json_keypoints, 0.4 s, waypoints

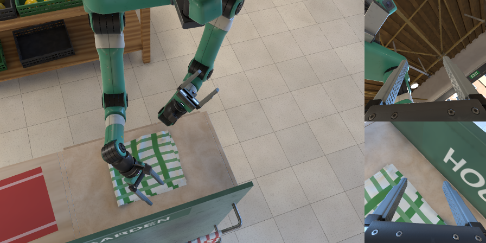R 479 -157 1230, 45 46 -77, 73 -68 2, 73. L 235 74 1505, 5 49 87, 74 56 -36, 73. Base. Camera 810 -250 2488, -41 19 -89, 27 96 8
{"right": {"points": [425.1, -211.5, 1322.7, 444.6, -125.1, 1229.3, 512.9, -188.6, 1231.4]}, "left": {"points": [229.1, 14.6, 1400.7, 269.8, 99.7, 1488.3, 200.4, 47.4, 1521.8]}, "base": [0.0, 0.0, 0.000]}

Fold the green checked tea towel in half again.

{"right": {"points": [414.0, -227.8, 1323.0, 446.5, -143.9, 1230.9, 505.1, -216.6, 1232.7]}, "left": {"points": [249.7, -9.2, 1401.1, 334.6, 84.0, 1427.4, 267.7, 80.1, 1492.1]}, "base": [0.0, 0.2, 0.000]}
